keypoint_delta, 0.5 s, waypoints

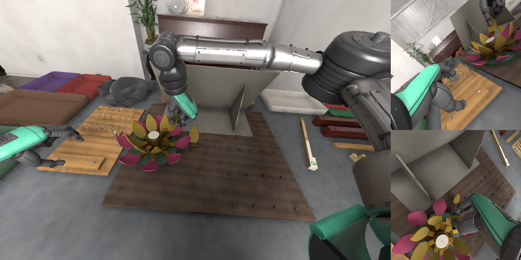R -52 294 329, -44 90 -1, 88 44 21, 0, tips 14 39 123, 23 51 125, 6 53 124, -10 43 56, -22 42 51. L -347 329 224, 15 91 39, -33 42 -84, 58, tips 15 -10 124, 24 -84 125, 6 -83 126, -10 -41 66, -21 -39 60. Base. Camera 425, 4 71 71, 100 -6 0

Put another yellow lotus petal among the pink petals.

R500515499t506531483i495480489m498484491r500500500l500500500 L500500500499502496502498504t500500500i500499500m500500500r500500500l500499499 B500500500
